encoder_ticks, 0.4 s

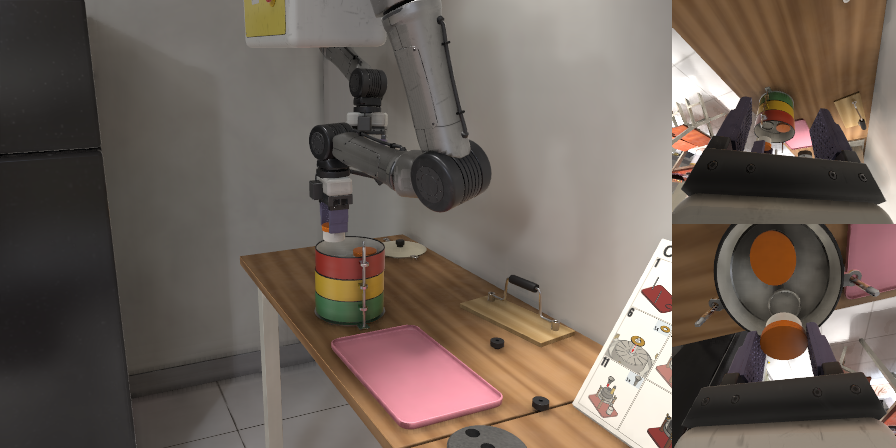R joints 16 13 -103 115 12 -99 -70, 53 26 206, 0 0 -100, -8 -100 0, 50. L joints 68 63 -122 136 47 -59 -40, 233 250 304, -8 -12 -99, 82 -57 0, 70. Torso joints 622. Base. Camera -415 -1140 562, 36 89 -27, 93 -38 -1
2226,2197,871,3359,2187,923,1249,50,2819,2765,659,3600,2584,1372,1595,70,622,0,0,2048

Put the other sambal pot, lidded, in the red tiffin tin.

2224,2198,866,3334,2184,945,1245,41,2819,2765,659,3600,2584,1372,1595,70,622,0,0,2048
